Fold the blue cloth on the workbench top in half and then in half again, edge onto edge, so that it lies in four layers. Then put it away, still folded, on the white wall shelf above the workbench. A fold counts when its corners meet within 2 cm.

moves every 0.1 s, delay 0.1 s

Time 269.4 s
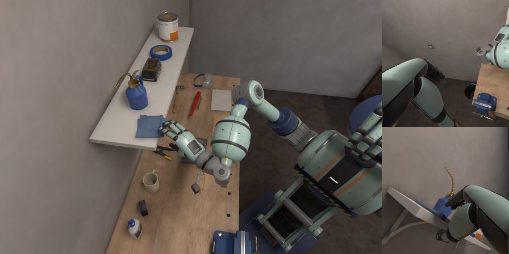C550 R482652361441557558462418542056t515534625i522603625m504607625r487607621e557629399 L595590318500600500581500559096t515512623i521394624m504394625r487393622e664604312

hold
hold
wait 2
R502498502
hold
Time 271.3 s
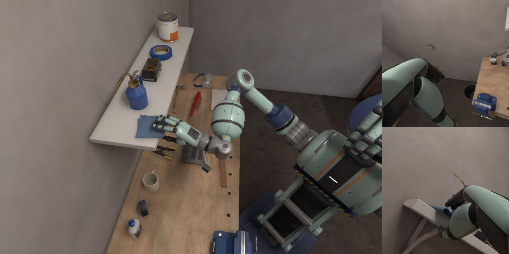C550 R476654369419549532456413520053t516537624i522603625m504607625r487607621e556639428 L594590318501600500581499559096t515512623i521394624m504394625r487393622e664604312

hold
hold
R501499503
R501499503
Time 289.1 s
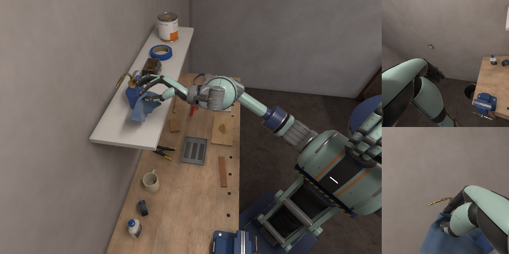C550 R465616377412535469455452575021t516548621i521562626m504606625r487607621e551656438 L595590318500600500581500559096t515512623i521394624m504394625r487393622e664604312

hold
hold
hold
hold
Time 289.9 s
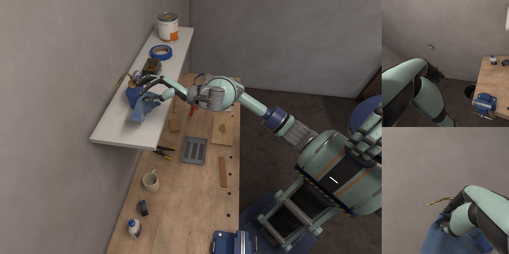C550 R465616377412535469455452575021t516548621i521562626m504606625r487607621e551656438 L595590318500600500581500559096t515512623i521394624m504394625r487393622e664604312

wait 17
Rt504504498
Rt509503498
hold
hold
hold
hold
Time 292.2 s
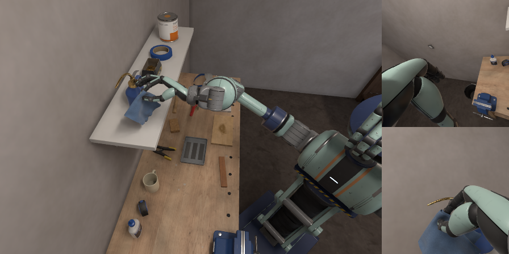C550 R465616377412535469455452575021t523548621i521563626m504606625r487607621e551656438 L595590318500600500581500559096t515512623i521394624m504394625r487393622e664604312

hold
hold
hold
hold
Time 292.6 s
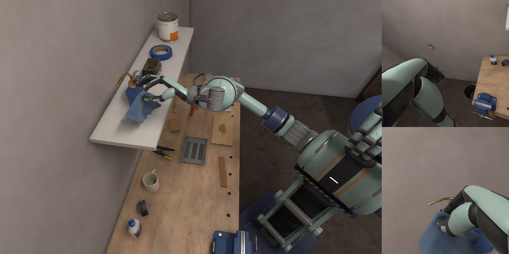C550 R465616377412535469455452575021t524548621i521563626m504606625r487607621e551656438 L595590318500600500581500559096t515512623i521394624m504394625r487393622e664604312

hold
hold
hold
hold
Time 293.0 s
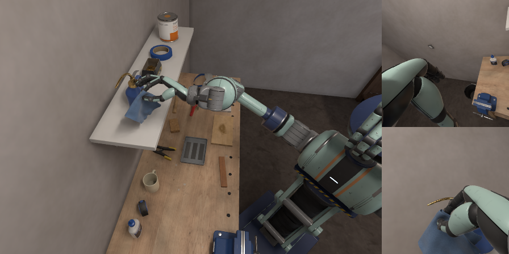C550 R465616377412535469455452575021t524548621i521563626m504606625r487607621e551656438 L595590318500600500581500559096t515512623i521394624m504394625r487393622e664604312

hold
hold
hold
hold
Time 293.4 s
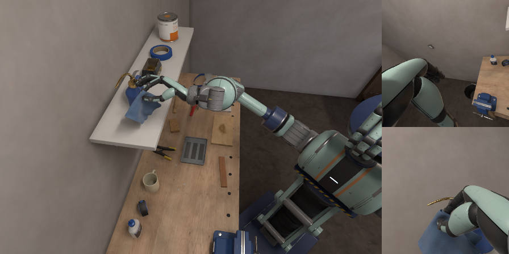C550 R465616377412535469455452575021t524548621i521563626m504606625r487607621e551656438 L595590318500600500581500559096t515512623i521394624m504394625r487393622e664604312

hold
hold
hold
hold
Rt503514492
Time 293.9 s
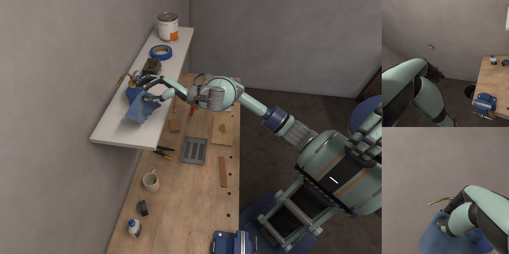C550 R465616377412535469455452575021t524548621i521563626m504606625r487607621e551656438 L595590318500600500581500559096t515512623i521394624m504394625r487393622e664604312

hold
hold
hold
hold
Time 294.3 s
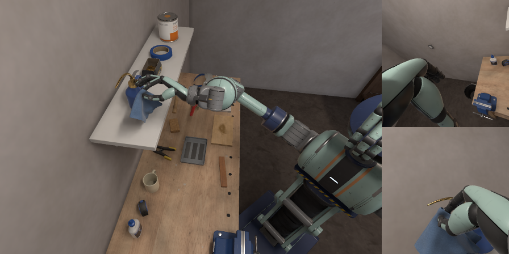C550 R465616377412535469455452575017t526554618i521565627m504606625r487607621e551656438 L595590318500600500581500559096t515512623i521394624m504394625r487393622e664604312

hold
hold
hold
hold
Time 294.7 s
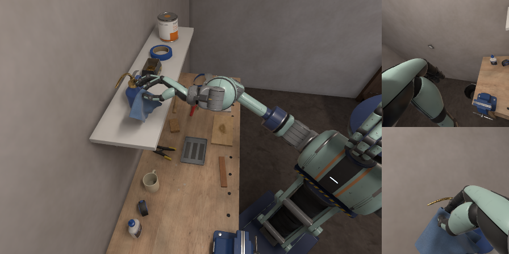C550 R465616377412535469455452575017t526554617i521566627m504606625r487607621e551656438 L595590318500600500581500559096t515512623i521394624m504394625r487393622e664604312

hold
hold
hold
R495503502502498504500
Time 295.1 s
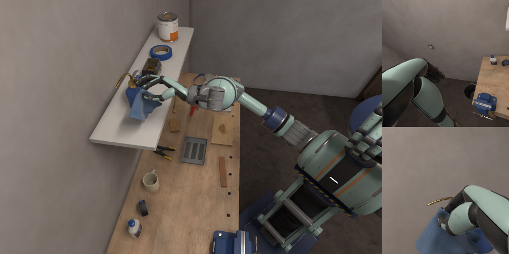C550 R465616377412535469455452575017t526554617i521566627m504606625r487607621e551656438 L595590318500600500581500559096t515512623i521394624m504394625r487393622e664604312

R488507503505496509500
R483511504506495512500
R483511504506495513500
R485511503506496513500
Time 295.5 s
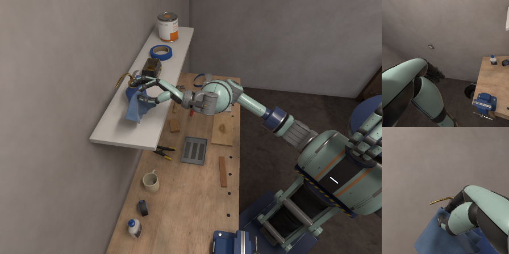C550 R458619378409524466458440569017t526554617i521566627m504606625r487607621e551663442 L595590318500600500581500559096t515512623i521394624m504394625r487393622e664604311

R487511503506498513500
R489510503506499514500
R491510502506500513500
R500511500504501510500
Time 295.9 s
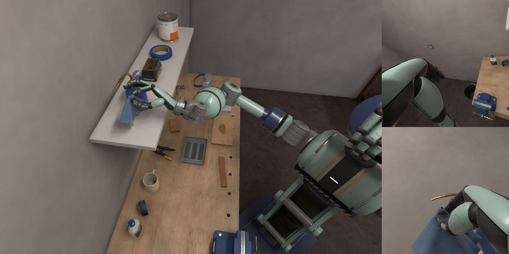C550 R453623378407510466470427562017t526554617i521566627m504606625r487607621e551669444 L595590318500600500581500559096t515512623i521394624m504394625r487393622e664604312

R510512497502501507500
R516511496501502505500
R517511495502502505500e495500492
R516511495502502505500
